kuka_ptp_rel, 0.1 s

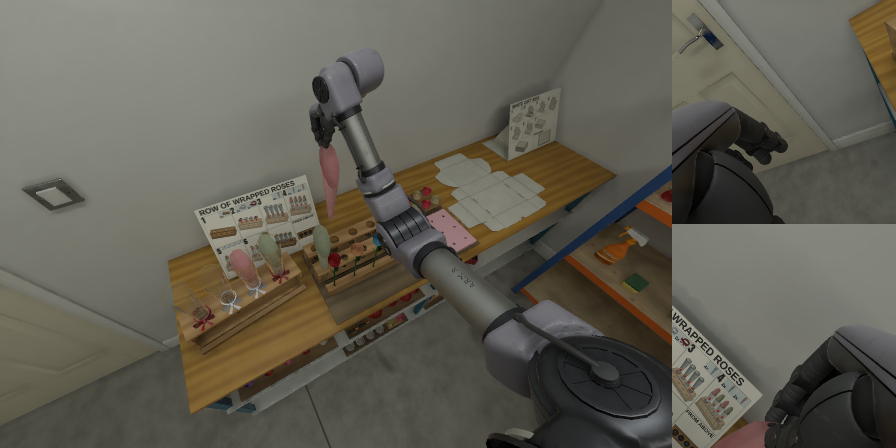R joints 57 27 82 20 -104 3, 626 -472 540, -2 1 -100, 99 -17 -2, 0, tips 15 41 124, 21 53 125, 5 51 125, -12 42 56, -28 40 51. L joints 0 22 116 18 -78 10, 476 359 253, 0 0 -100, -100 0 0, 96, tips 15 12 123, 26 -105 124, 5 -106 125, -16 -106 122, -40 -102 103. Torso joints 597. Base. Head -48 52. Camera 210 -56 944, 41 -46 -79, -74 -67 0

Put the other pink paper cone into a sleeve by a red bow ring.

R: PTP_REL {A1 1.67, A2 -2.10, A3 -0.56, A4 -1.90, A5 -0.98, A6 -0.21}
L: PTP_REL {A1 -0.09, A2 -0.04, A3 0.07, A4 -0.03, A5 0.00, A6 0.01}
